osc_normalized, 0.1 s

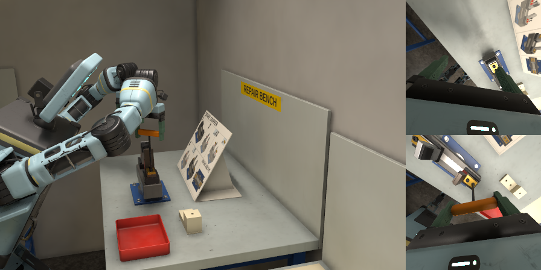R 476 66 1133, 0 1 -100, 88 -47 -1, 89. L 382 372 1126, 1 0 -100, 82 -57 0, 110. Base. Camera 560 -1385 1546, 7 96 -28, 100 -8 -2

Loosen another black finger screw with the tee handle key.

[-0.001, -0.001, 0.013, -0.002, 0.000, -0.024, -0.44, 0.000, 0.000, 0.000, 0.000, 0.000, 0.000, -1.00, 0.000, 0.000, 0.000]
